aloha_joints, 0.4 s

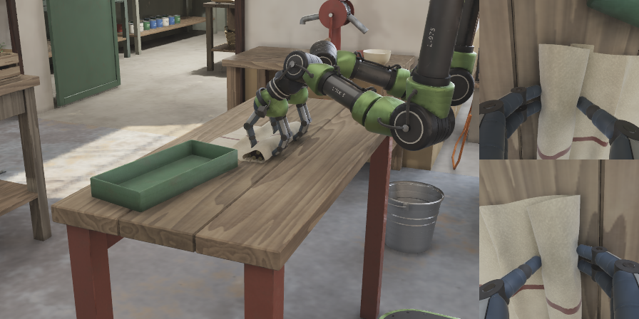R joints -24 -1 109 -20 -65 -155, 518 -71 21, 12 0 -99, -99 0 -12, 46, tips 0 -32 145, 12 32 146, -12 32 147. L joints -23 -1 109 -19 -65 -156, 517 78 22, 12 0 -99, 99 0 12, 46, tips 0 31 145, 12 -32 146, -12 -31 146. Torso joints 599. Base. Camera -87 1468 511, 41 -85 -33, -90 -44 -1
[-0.402, -0.023, 1.909, -0.328, -1.127, -2.715, 0.36, 0.000, 0.031, 0.145, 0.012, -0.032, 0.146, -0.012, -0.031, 0.146, -0.419, -0.014, 1.897, -0.341, -1.127, -2.700, 0.37, 0.000, -0.032, 0.145, 0.012, 0.032, 0.146, -0.012, 0.032, 0.147, 0.599, 0.000, 0.000, 0.000]

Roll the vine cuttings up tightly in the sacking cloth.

[-0.395, -0.003, 1.903, -0.306, -1.159, -2.735, 0.29, 0.000, 0.027, 0.144, 0.012, -0.028, 0.146, -0.012, -0.027, 0.146, -0.411, 0.002, 1.894, -0.318, -1.158, -2.717, 0.28, 0.000, -0.026, 0.144, 0.012, 0.027, 0.146, -0.012, 0.027, 0.146, 0.599, 0.000, 0.000, 0.000]
